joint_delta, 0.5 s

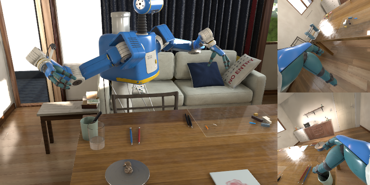R joints -51 37 98 90 112 -85 24, 70 -683 272, 76 42 -49, 49 -87 0, 80, tips 15 0 125, 21 94 126, 4 95 126. L joints 43 64 -21 130 58 -98 56, 507 216 183, 0 0 -100, -100 0 0, 96, tips 15 12 123, 21 -106 124, 4 -106 125. Torso joints 476. Base. Camera 815 -1412 611, -45 81 -37, 87 49 0

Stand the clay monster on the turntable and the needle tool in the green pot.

done
